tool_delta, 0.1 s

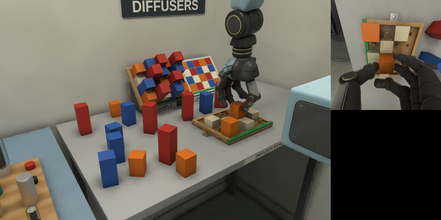R 254 327 798, 8 99 13, -56 -6 82, 34, tips 0 -29 176, 30 37 178, 0 29 179, -30 -17 149. Base. Camera 1286, -1 40 92, 100 2 0

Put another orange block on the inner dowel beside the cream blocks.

R501500507500500500486t500509497i500499500m500486496r500500499 B500500500
